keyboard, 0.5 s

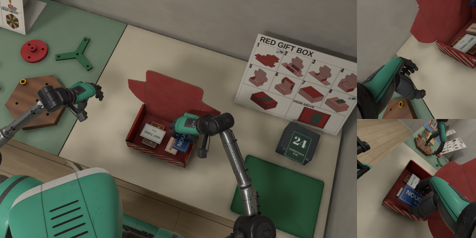R 45 1108 408, 0 100 -1, -92 0 39, 45, tips 15 16 125, 21 76 126, 4 76 125, -12 76 122, -28 72 109. L -285 1094 526, 0 100 0, -59 0 -81, 62, tips 15 -9 125, 21 -85 126, 4 -86 125, -13 -86 122, -27 -88 109. Base. Camera 1226, 2 92 40, 100 -2 0

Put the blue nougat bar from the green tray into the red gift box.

R> a25 f64 w8 q1 x15
